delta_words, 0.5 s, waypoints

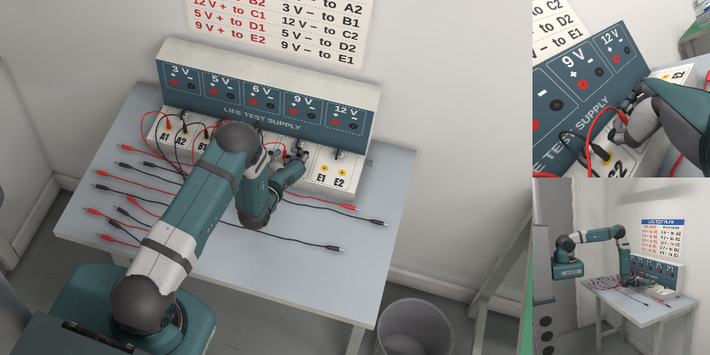R 53 1444 1052, -15 23 96, 99 0 16, 13, tips 17 27 107, 17 67 108, 7 43 74. Base. Camera 1517, 0 83 55, 100 0 0

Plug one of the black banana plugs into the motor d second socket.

R right 13 up 10 near 45 tipnear 7 cw 1 tipright 6 close 6t501504498i500496498m500500499 B500500500
